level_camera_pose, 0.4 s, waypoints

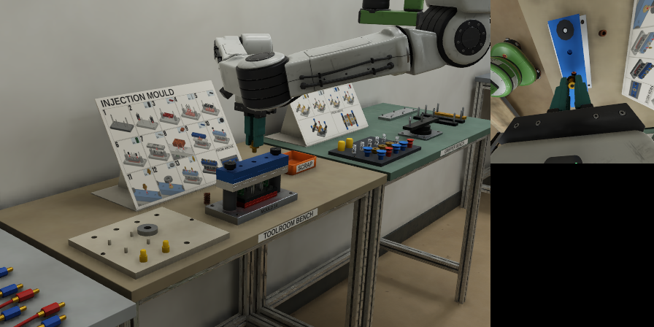R 30 393 1458, 0 100 -1, -75 1 66, 15. Base. Camera 570, 1 30 96, 100 -2 0
R508598615500600499425501566015 B500500500

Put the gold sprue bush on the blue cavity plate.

R507602616500600500425500566007
